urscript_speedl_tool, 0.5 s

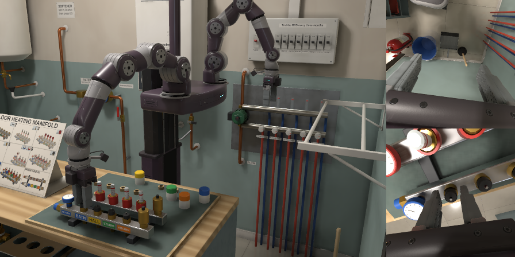R -355 551 1045, 0 100 0, 83 0 -56, 33. L 377 351 1711, 0 100 0, 50 0 87, 94. Base. Camera 1505, 0 28 96, 100 0 0

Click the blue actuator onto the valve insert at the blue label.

speedl(in_tool([0.074, 0.051, -0.098, 0.01, 0.00, -0.21]), a=5) # right
rq_move(148) # right
speedl(in_tool([0.000, 0.000, 0.000, 0.00, 0.00, 0.00]), a=5) # left
rq_move(0) # left
set_base([0.000, 0.000, 0.000])
